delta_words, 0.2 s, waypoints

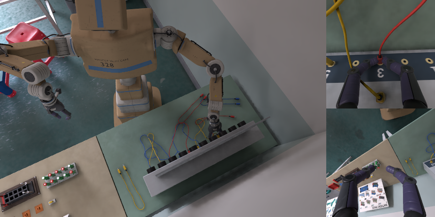R -503 968 307, -3 98 -20, 99 0 -15, 25, tips 0 -21 146, 0 21 146. L 357 1294 268, 23 86 -45, 89 0 45, 6, tips 0 10 145, 0 -12 144. Base. Camera 2144, 1 94 35, 100 -1 0

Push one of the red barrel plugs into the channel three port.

R right 0 open 1t500499500 L near 2 tipaway 0 close 6t500484492i500521489 B500500500
